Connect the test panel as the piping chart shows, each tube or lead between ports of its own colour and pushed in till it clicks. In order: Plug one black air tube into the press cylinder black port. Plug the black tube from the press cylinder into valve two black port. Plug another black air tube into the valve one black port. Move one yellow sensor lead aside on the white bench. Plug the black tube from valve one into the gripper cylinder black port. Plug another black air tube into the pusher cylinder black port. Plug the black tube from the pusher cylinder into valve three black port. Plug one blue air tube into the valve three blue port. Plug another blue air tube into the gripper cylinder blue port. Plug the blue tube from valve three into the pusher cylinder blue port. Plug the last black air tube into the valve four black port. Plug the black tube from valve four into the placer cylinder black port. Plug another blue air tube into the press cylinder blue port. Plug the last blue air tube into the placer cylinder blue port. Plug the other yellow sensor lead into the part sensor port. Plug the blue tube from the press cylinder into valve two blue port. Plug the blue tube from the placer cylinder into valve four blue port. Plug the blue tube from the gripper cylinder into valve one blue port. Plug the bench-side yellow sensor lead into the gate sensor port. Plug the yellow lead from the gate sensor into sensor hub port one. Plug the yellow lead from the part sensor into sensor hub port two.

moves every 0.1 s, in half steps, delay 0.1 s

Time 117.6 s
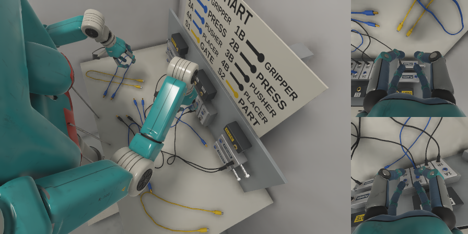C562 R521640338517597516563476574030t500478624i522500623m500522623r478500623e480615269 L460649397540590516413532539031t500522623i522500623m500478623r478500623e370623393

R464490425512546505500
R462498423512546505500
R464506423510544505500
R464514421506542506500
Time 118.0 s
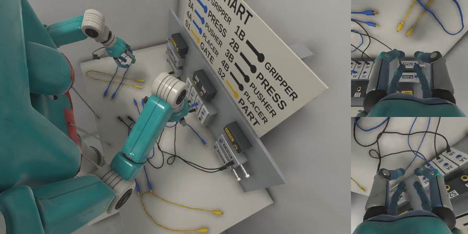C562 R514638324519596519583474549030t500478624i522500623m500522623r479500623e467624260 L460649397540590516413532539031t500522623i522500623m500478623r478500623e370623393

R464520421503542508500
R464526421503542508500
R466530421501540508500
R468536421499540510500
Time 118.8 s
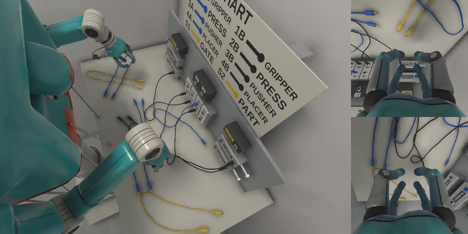C562 R499652288516598510598485486030t500478624i522500623m500522623r479500623e437630243 L460649397540590517413532539031t500522623i522500623m500478623r478500623e370623393

R473560438491536515500
R476562446489532515500
R483556461491526511500
R488544471491518509500
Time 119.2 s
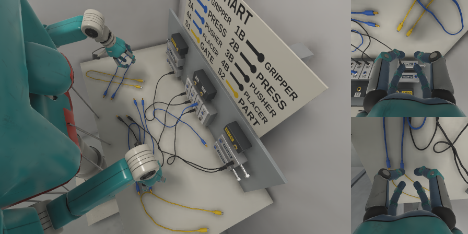C562 R493665274507600501592494461030t500478624i522500623m500522623r479500623e427628240 L460649397540590517413532539031t500522623i522500623m500478623r478500623e370623393

R493526483494510506500
R496510494
R498500500500500500500
R500498500
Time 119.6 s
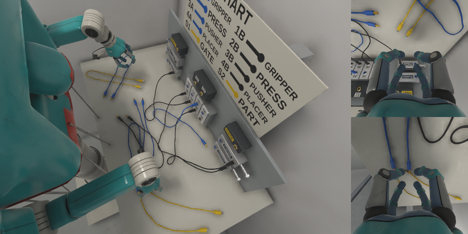C562 R491672270502600496588496453030t500478624i522500623m500522623r479500623e425628240 L460649397540590517413532539031t500522623i522500623m500478623r478500623e370623393

hold
hold
hold
R498510506494498498500
R495526510490494497500
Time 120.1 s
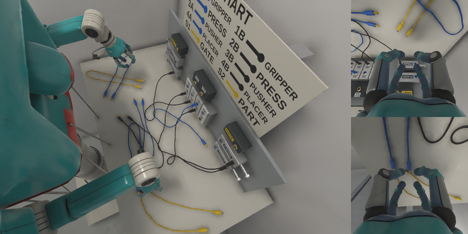C562 R491673270502600496588496453030t500478624i522500623m500522623r479500623e425628239 L460649397540590517413532539031t500522623i522500623m500478623r478500623e370623393

R493538513488494497500
R495544514486494495500
R495542510490494497500
R496534506494496498500e508502495
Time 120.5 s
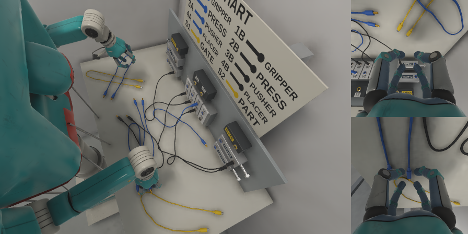C562 R490680272505599487590490458030t500478624i522500623m500522623r479500623e426628240 L460649397540590517413532539031t500522623i522500623m500478623r478500623e370623393

R498522502
R500512500
hold
hold
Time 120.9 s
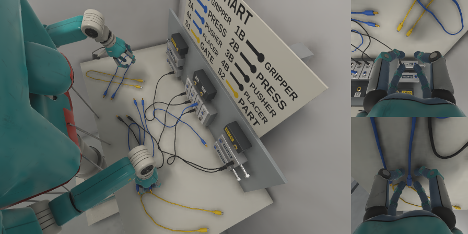C562 R489686273506599485591488459030t500479623i522500623m500522623r479500623e427628239 L460649397540590517413532539031t500522623i522500623m500478623r478500623e370623393

Rt500499500
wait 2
Rt500504500i496500500m500495500r505500500
R500498498
Ri496500500m500495500r505500500
Rt500504500i495500500m500495500r505500500
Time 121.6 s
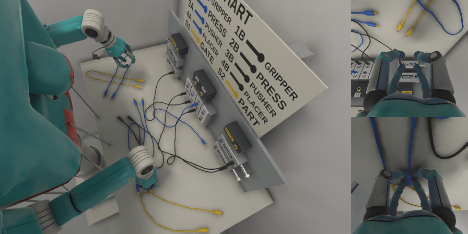C562 R490686273506599485591488459023t500482623i518500623m500518623r482500623e427628239 L460649397540590517413532539031t500522623i522500623m500478623r478500623e370623393

Rt500504500m500495500r505500500
Ri495500501m500495500r506500500
Rt500504500i495500500m500499499r501500499
Rt500504500i495500500m500500499r500500499
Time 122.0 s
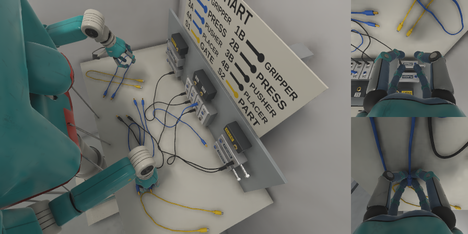C562 R490686273506599485591488459015t500486623i514500624m500515624r486500624e427628239 L460649397540590517413532539031t500522623i522500623m500478623r478500623e370623393

Rt500504500i494500499
Rt500500499i497500499m500497499r503500499
Rt500506497i488500494m500488495r513500495
Rt500512493i480500487m500479489r521500489
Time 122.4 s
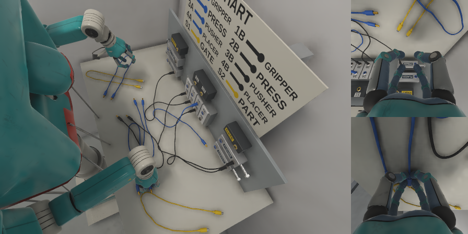C562 R490686273506599485591488459013t500489623i511500624m500515623r486500623e427628239 L460649397540590517413532539031t500522623i522500623m500478623r478500623e370623393

Rt500516491i475500483m500475485r525500484
Rt500514491i478500484
Ri479500485
hold
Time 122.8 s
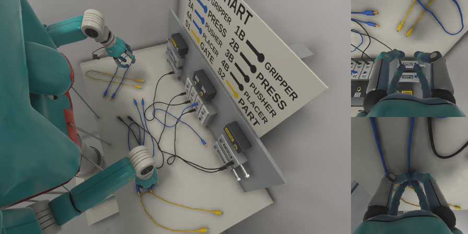C562 R490685273506599485591488459007t500493621i508500622m500513623r487500623e427628239 L460649397540590517413532539031t500522623i522500623m500478623r478500623e370623393

hold
hold
hold
hold
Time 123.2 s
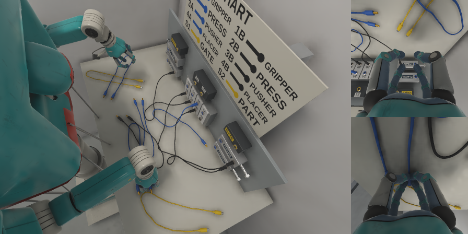C562 R490685273506599485591488459007t500493621i508500622m500513623r487500623e427628239 L460649397540590517413532539031t500522623i522500623m500478623r478500623e370623393

R500492500
R502480502500498500500
R506458504502490498500
R510436507506482496500
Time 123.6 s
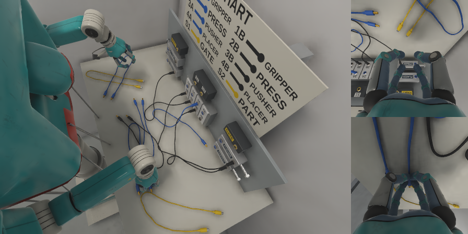C562 R490683273507599485591488461007t500493621i507500622m500513623r487500623e427628239 L460649397540590517413532539031t500522623i522500623m500478623r478500623e370623393

R515422511508474495500
R523416516509470493500
R530418520507466492500
R534424523507462492500
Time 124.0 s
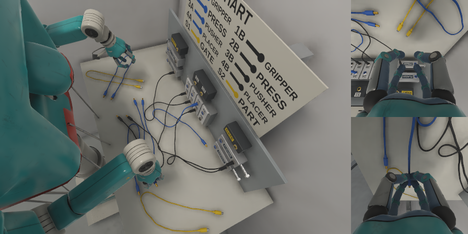C562 R494666276514599493597485479007t500493621i508500622m500513623r487500623e429629237 L460649397540590517413532539031t500522623i522500623m500478623r478500623e370623393

R540432523505460492500
R544440526505458492500
R550450528503456492500
R554460530499456492500e580498498
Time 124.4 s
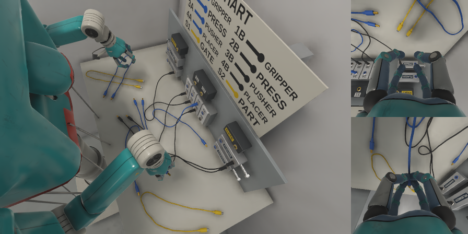C562 R502654281520598501598480504007t500493621i508500622m500513623r487500623e441630237 L460649397540590517413532539031t500522623i522500623m500478623r478500623e370623393

R556472532496454494500
R558484533496454496500
R560496531494454498500
R560508531492454499500
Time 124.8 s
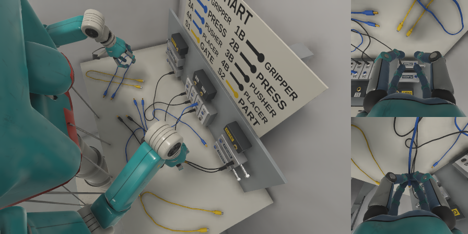C562 R516648289523597507588476541007t500493621i507500622m500513623r487500624e458629237 L460649397540590517413532539031t500522623i522500623m500478623r478500623e370623393

R558520529490454501500
R554528526490454503500
R552538524490454505500
R548546522490456505500
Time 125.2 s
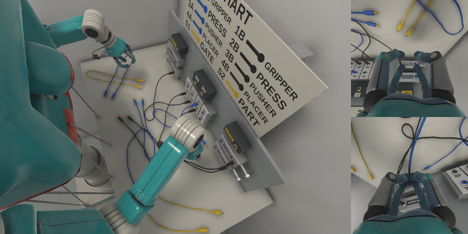C562 R528653295519598507568481570007t500493621i507500622m500513623r487500624e473625238 L460649397540590517413532539031t500522623i522500623m500478623r478500623e370623393

R545552520489458507500
R541554515491462507500
R531546512494468506500
R523534508496476504500
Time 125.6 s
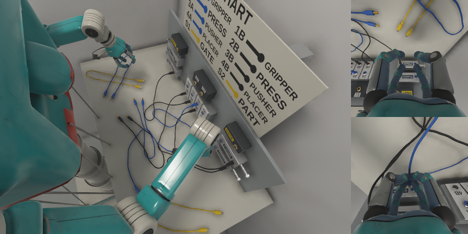C562 R536663299513599505547490587007t500493621i507500622m500513623r487500624e484620240 L460649397540590517413532539031t500522623i522500623m500478623r478500623e370623393

R514520505498486502500
R506508502
hold
hold
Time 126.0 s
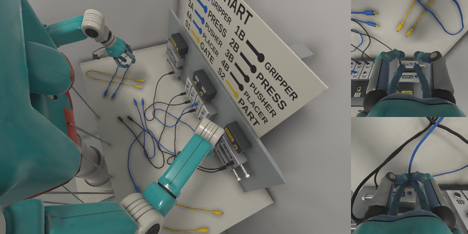C562 R540669301510599504537492593007t500493621i507500622m500513623r487500624e488618243 L460649397540590517413532539031t500522623i522500623m500478623r478500623e370623393

R498498498500500500500
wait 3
R508498503502498494500
R517498507507498490500
R521500510507498490500
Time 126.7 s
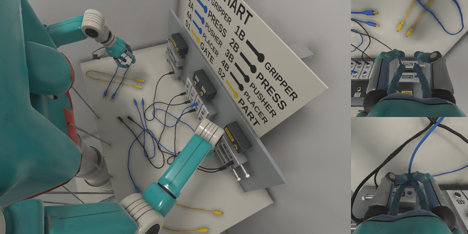C562 R541669301512599505536491593007t500493621i507500622m500513623r487500624e488618242 L460649397540590517413532539031t500522623i522500623m500478623r478500623e370623393

R523500510505498492500
R521502510
R515502507502500498500
R512500505502500498500
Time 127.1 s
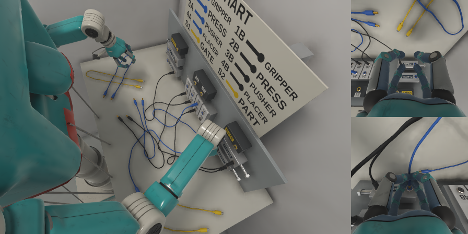C562 R546670303517598508535486593007t500493621i507500622m500513623r487500624e489617243 L460649397540590517413532539031t500522623i522500623m500478623r478500623e370623393

R508498503
R504496502
hold
hold
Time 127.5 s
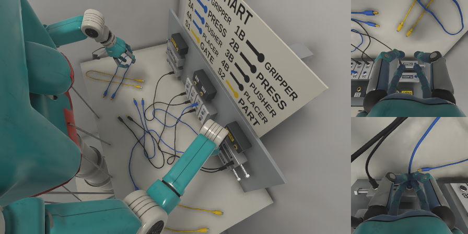C562 R547670304517598509534485593007t500493621i507500622m500513623r487500624e490616244 L460649397540590517413532539031t500522623i522500623m500478623r478500623e370623393

R504496502
R510496503
R514494505
R517494507
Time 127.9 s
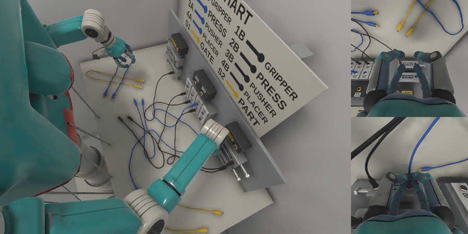C562 R548670304517598509534485593007t500493621i507500622m500513623r487500623e491616245 L460649397540590517413532539031t500522623i522500623m500478623r478500623e370623393

R517494507
R519494508
hold
hold
